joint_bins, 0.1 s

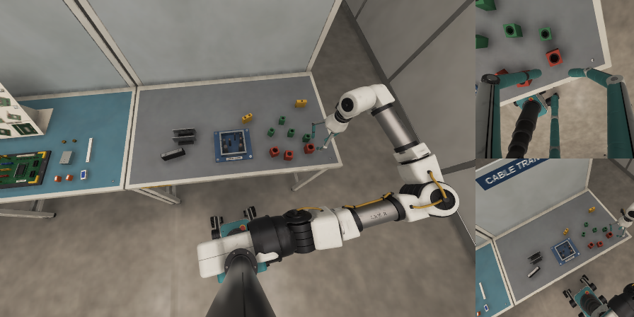R joints 29 101 -15 103 -78 98 -21, 385 -493 165, 0 1 -100, -86 -51 0, 57, tips 0 -34 199, 30 18 199, -31 18 199. Torso joints 305. Base. Camera 91 -24 944, 36 -8 -93, -23 -97 -1

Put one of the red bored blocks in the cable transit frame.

127 125 125 127 124 126 104 84 128 128 128 128 128 128 128 128 128 128 128 128 128
